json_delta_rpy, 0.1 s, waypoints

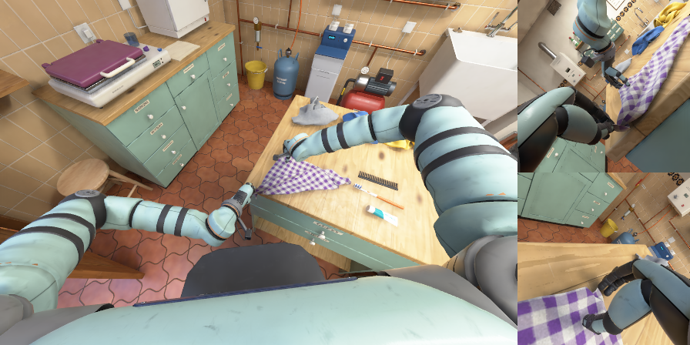R 537 -174 835, 3 0 -100, 100 -8 3, 39, tips 12 13 104, 18 65 105, 4 65 105. L 365 -13 862, 43 -26 -87, -75 44 -50, 0, tips 14 -42 102, 16 -46 105, 4 -37 101. Base. Head -6 54. Camera 96 -8 1426, 53 -6 -85, -10 -100 1

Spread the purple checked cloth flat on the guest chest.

{"right": {"position": {"x": 0.0, "y": 0.3, "z": -3.6}, "thumb": {"thumb_x": 0.1, "thumb_y": -0.3, "thumb_z": 0.0}, "index": {"index_x": 0.0, "index_y": 0.2, "index_z": 0.0}, "middle": {"middle_x": 0.0, "middle_y": 0.9, "middle_z": 0.1}}, "left": {"position": {"x": 0.2, "y": 0.3, "z": 0.0}, "rotation": {"roll": -0.1, "pitch": -0.1, "yaw": 0.0}, "thumb": {"thumb_x": 1.7, "thumb_y": -15.3, "thumb_z": -8.3}, "index": {"index_x": 0.4, "index_y": 17.3, "index_z": -8.2}, "middle": {"middle_x": 0.0, "middle_y": 1.4, "middle_z": -1.7}}, "base": {"forward": -0.1, "left": 0.0, "turn_left": 0.0}, "head": {"pan": 0.1, "tilt": -0.3}}
